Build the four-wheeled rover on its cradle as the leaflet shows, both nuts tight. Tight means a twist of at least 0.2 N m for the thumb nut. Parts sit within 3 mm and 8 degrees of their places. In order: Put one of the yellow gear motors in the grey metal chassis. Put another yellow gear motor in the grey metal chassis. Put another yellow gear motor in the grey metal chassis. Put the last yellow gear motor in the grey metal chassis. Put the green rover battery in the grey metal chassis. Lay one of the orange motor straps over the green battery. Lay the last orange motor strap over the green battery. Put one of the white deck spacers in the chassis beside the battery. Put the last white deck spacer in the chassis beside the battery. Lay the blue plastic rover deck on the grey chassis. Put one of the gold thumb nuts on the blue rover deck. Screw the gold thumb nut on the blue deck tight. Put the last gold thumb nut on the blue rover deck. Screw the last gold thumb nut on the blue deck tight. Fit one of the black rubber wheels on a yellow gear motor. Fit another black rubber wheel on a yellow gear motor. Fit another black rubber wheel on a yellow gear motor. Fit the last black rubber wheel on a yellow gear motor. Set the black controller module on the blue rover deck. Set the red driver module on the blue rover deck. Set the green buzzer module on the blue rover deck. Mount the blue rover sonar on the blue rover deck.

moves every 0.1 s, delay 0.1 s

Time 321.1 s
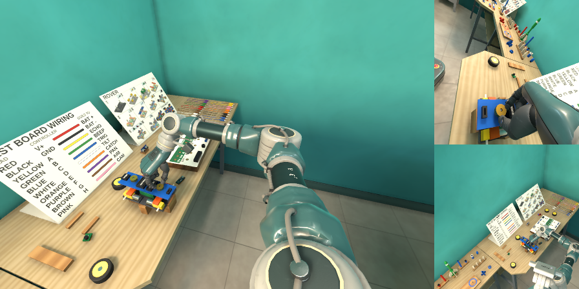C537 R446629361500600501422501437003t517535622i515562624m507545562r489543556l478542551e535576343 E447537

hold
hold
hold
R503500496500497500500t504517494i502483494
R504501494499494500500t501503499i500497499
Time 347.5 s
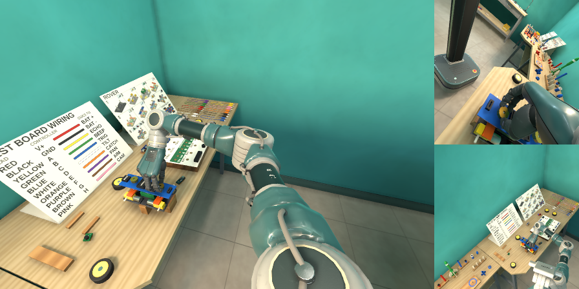C537 R446629360500600500469500405014t511533623i526563625m506561624r490543556l478542551e519579344 E447537

R501499499500511500500
R502499499500512500500
R502499499500509500500t515534483i494480492m499484492
R501499499500505500500
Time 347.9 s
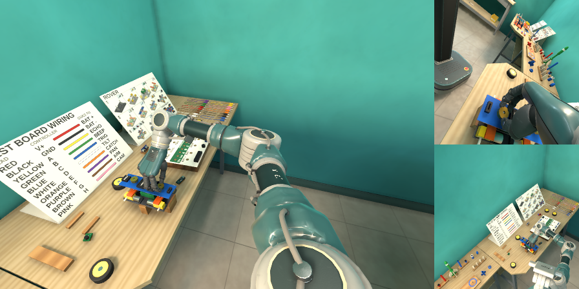C537 R446629361500600500454500411013t509534623i526563625m506561624r490543556l478542551e524579344 E447537

Rt517534482i494479491
hold
hold
R501498498501503500500t518534483
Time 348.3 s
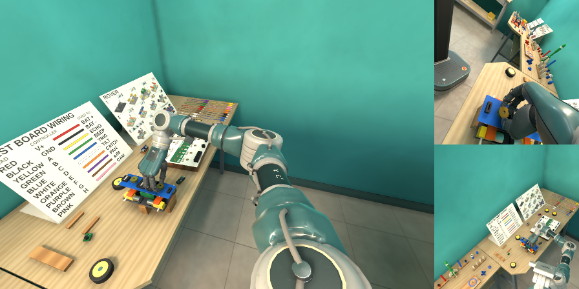C537 R446629361500600500453500412013t510534622i524565625m504559623r490543556l478542551e525579344 E447537

R501498498501505500500
R502499498501505500500
R502499498500505500500
hold
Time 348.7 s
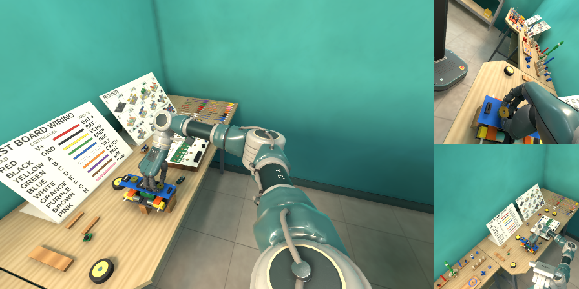C537 R447629361500600500448500414013t510534623i523565625m504559623r490543556l478542551e526579344 E447537

Rt519534482i497476490
R501498498
hold
Ri494475489m501488493
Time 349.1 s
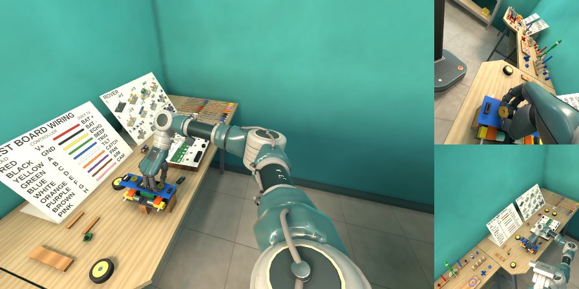C537 R447629361500600500447500415012t512534623i526564625m504558623r490543556l478542551e527578344 E447537

R501499498500500500500
hold
R501499498t517534482i491475488
hold
